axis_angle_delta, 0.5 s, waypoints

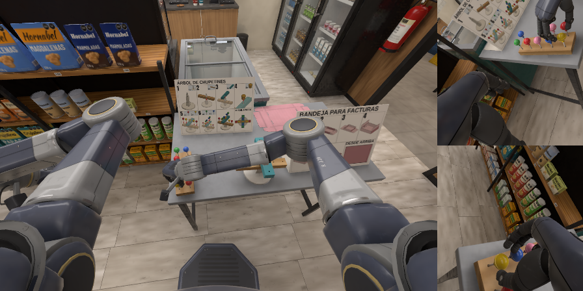R 389 174 918, 0 0 -100, 57 82 0, 35, tips 15 22 124, 23 72 125, 6 72 125, -10 40 66, -22 39 59. L 335 439 1022, -1 0 -100, -84 55 0, 96, tips 15 12 123, 21 -106 124, 4 -106 125, -13 -107 122, -28 -104 102. Base. Head 0 52. Camera 109 2 1521, 61 0 -79, 0 -100 0

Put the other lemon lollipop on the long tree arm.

right position: 0.1 -0.1 -2.1; gripper: 3.5; thumb: 0.0 0.0 0.0; index: 0.0 0.0 0.0; middle: 0.0 -0.1 0.0; ring: 0.0 0.0 0.0; little: 0.0 0.0 0.0
left position: 0.0 0.0 0.0; thumb: 0.0 0.0 0.0
base: 0.0 0.0 0.0
